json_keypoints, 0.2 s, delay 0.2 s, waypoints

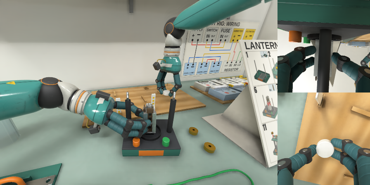R 582 -263 887, -1 0 -100, 93 36 -1, 21, tips 0 -19 146, 12 21 147, -12 19 146. L 424 -103 890, -25 -91 -34, 96 -27 0, 25, tips 0 21 145, 12 -21 146, -12 -21 146. Base. Head -16 24. Camera 197 -25 1077, 88 -25 -41, -27 -96 0
{"right": {"points": [582.9, -263.1, 1006.8, 562.9, -270.3, 886.9, 601.4, -255.7, 886.7], "thumb": [0.0, -18.6, 145.5], "index": [11.5, 20.6, 146.6], "middle": [-11.5, 18.7, 146.3]}, "left": {"points": [454.5, 5.5, 930.7, 445.8, -109.2, 889.7, 402.7, -97.2, 889.7], "thumb": [0.0, 20.7, 144.6], "index": [11.5, -21.1, 146.1], "middle": [-11.5, -21.1, 146.2]}, "base": [0.0, 0.0, 0.000], "head": [-0.278, 0.419]}

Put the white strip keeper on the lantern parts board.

{"right": {"points": [586.8, -268.6, 986.6, 575.5, -273.1, 866.6, 599.2, -264.6, 866.7], "thumb": [0.0, -4.8, 140.6], "index": [11.5, 8.7, 142.7], "middle": [-11.5, 8.8, 143.3]}, "left": {"points": [454.3, 5.3, 931.0, 438.9, -107.3, 889.7, 409.8, -99.3, 889.7], "thumb": [0.0, -4.7, 132.5], "index": [11.5, 0.0, 138.3], "middle": [-11.5, -0.2, 138.3]}, "head": [-0.277, 0.418]}
